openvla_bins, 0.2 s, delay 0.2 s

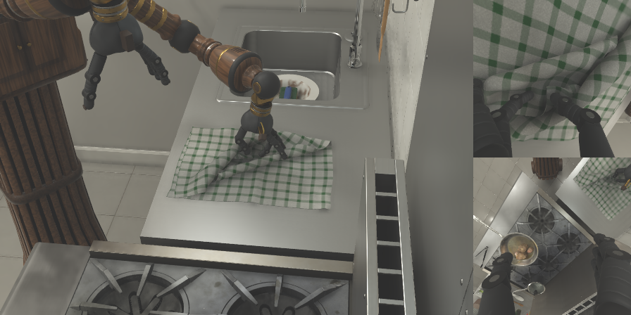R -208 -133 1173, 4 77 64, 80 -41 43, 126, tips 0 -75 145, 23 74 147, 0 74 147, -23 74 147. L 38 -20 1861, -19 76 62, -98 -10 -17, 26, tips 0 6 143, 23 -103 129, 0 -38 147, -23 -102 129. Camera 1225, -4 -77 -64

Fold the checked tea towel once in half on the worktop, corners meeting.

128 128 128 128 128 128 255 128 128 128 128 128 128 128 128 128 128 128 128 128 128 128 128 128 128 33 128 128 128 128 128 128 128 130 127 128 128 128
